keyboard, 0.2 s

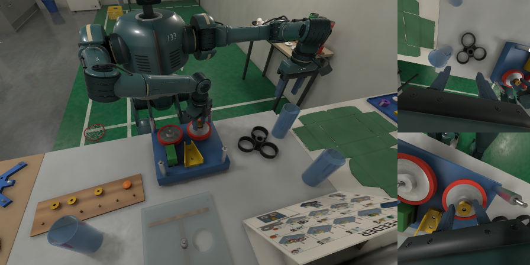R 7 570 540, -1 100 0, 64 0 76, 42. L 329 401 546, 0 100 0, -97 0 -26, 60. Base. Camera 693, 1 76 65, 100 -1 0

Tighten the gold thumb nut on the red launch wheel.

R> q22
